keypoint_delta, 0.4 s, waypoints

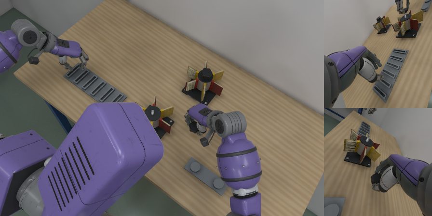R 146 922 423, -1 100 0, -53 0 85, 33, tips 15 22 124, 24 69 125, 6 70 125, -10 40 60. L -287 871 633, 0 100 0, -95 0 -30, 23, tips 15 -28 124, 24 -65 125, 7 -66 125, -10 -40 66. Base. Camera 1852, 3 88 47, 100 -3 0

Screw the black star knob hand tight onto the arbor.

R420450520501500520499500480t501513497i499494499m500492498r500501496 L500500501t500501500i500499500m500499499r500500500 B500500500
